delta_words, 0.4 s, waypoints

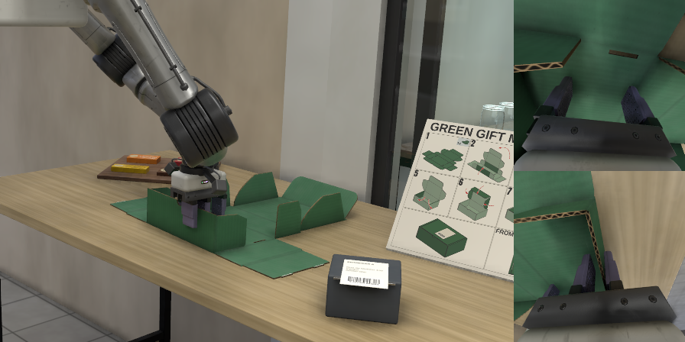R -107 480 1524, 0 100 -1, -75 0 -66, 18. L -101 518 1668, 0 100 0, 76 0 65, 80. Base. Camera 532, 1 24 97, 100 -4 0

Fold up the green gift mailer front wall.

R left 8 down 14 near 7 tipaway 0 close 18 L left 3 down 9 near 1 cw 1 open 1
